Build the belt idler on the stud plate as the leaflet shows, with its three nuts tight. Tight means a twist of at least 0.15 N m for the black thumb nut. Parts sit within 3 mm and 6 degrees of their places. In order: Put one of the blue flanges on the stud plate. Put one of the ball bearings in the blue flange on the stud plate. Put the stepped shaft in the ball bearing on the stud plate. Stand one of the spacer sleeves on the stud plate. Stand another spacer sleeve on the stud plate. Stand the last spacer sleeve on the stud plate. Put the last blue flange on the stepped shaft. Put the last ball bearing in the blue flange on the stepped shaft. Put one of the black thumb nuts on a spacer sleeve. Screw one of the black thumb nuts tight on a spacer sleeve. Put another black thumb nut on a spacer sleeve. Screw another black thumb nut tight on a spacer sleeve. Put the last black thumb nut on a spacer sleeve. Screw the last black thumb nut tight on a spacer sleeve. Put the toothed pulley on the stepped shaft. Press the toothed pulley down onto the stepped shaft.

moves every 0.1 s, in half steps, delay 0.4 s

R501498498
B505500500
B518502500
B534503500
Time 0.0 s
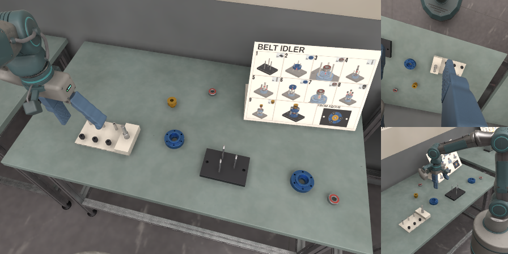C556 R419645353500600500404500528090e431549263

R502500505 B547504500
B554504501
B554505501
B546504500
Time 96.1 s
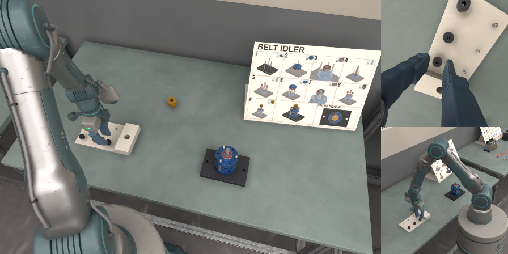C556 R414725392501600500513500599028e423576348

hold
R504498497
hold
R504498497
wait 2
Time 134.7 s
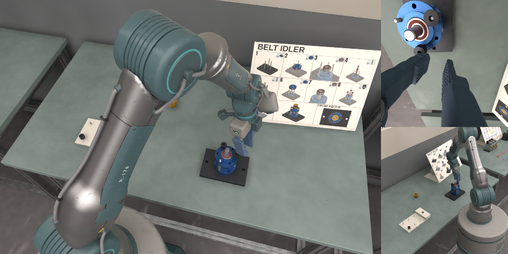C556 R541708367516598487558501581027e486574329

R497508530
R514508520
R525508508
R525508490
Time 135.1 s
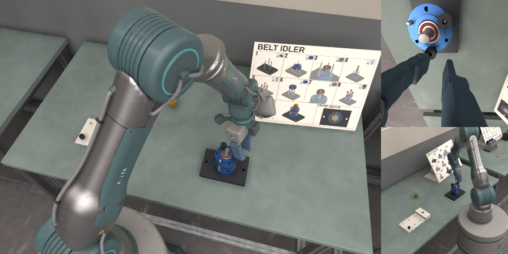C556 R537707364517598488558501582028e484572328

R517506475
R498506468
R478504471
R466504488
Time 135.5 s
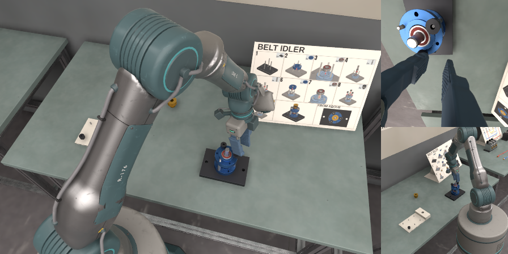C556 R539707368516598487558502582030e485574330

R462504506
R474508521
R494508530
R513508524
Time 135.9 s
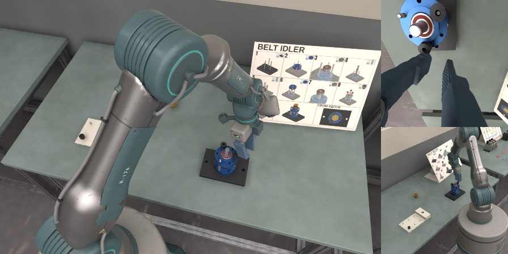C556 R541708364516598488558500581024e485573327

R525508508
R522508491
R510508480
R498506477
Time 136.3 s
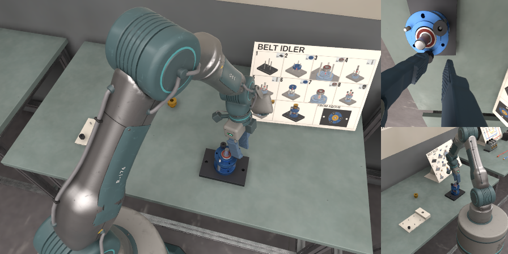C556 R537707367516598487558501582030e484573329

hold
hold
hold
hold
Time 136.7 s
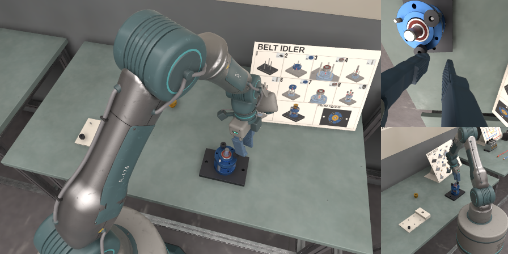C556 R540708367516598487558501581027e486574329

R485506486
R476506481
R469506491
R471508510
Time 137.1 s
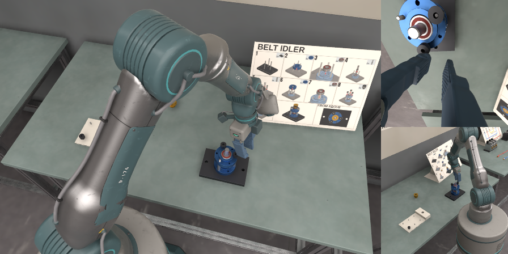C556 R541708366516598488558500581026e485573328

R487508527
R504510529
R519510516
R527508500
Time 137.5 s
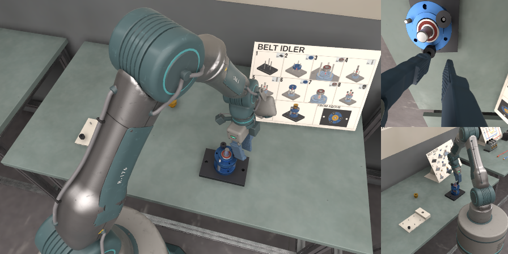C556 R538707364517598488558500582027e484572327

R521508484
R509508473
R491508473
R477508480
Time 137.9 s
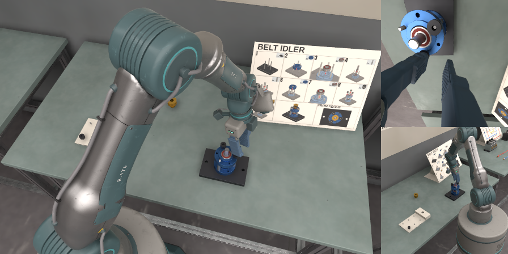C556 R538708368516598486558502582030e485574330

R469506496
R468508511
R484508523
R503510526
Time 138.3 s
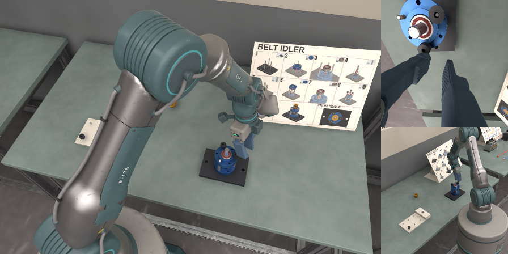C556 R541708365516598487558501581026e486573328

R518510513
R524508501
R520508486
R510508476
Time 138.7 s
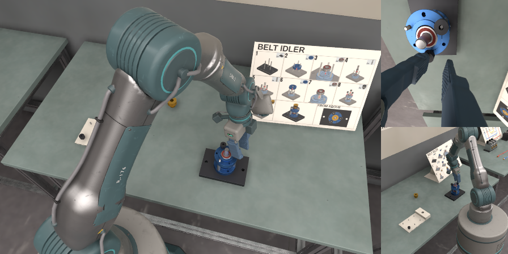C556 R537708366517598487558501582030e484573329

R493508474
R478508480
R470506497
R471508510
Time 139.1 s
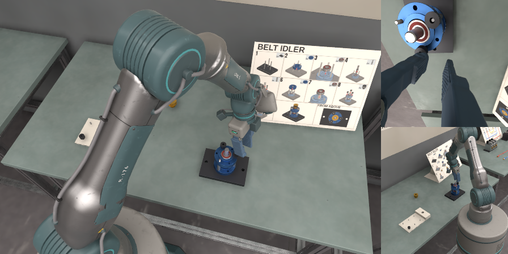C556 R540708367515598487558502581030e486574329

R485508522
R501508525
R517508515
R525508503
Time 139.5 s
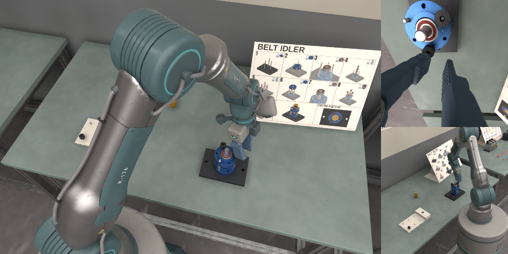C556 R538708364516598488558501581027e484572328

R518508486
R503506479
R495500482
R492494489503496499500
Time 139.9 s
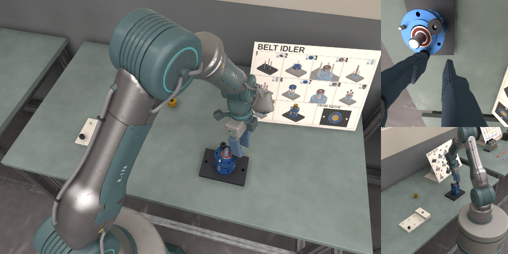C556 R538708368516598486558502582031e485574330

R478494489511478510500
R466496488520456523500
R463498484524448528500
R476508490517464520500
